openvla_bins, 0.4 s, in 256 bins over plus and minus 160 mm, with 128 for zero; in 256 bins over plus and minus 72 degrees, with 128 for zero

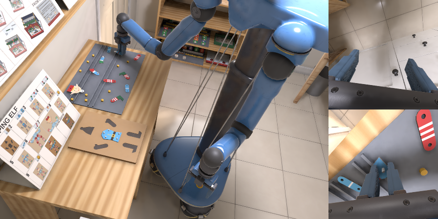R -268 -370 1765, -14 67 73, 75 56 -37, 20. L 145 328 1182, -15 68 72, 77 54 -35, 94. Base. Camera 1120, 13 -66 -74

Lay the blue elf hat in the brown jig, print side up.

128 129 128 128 128 128 0 128 128 128 128 128 128 255 128 128 128
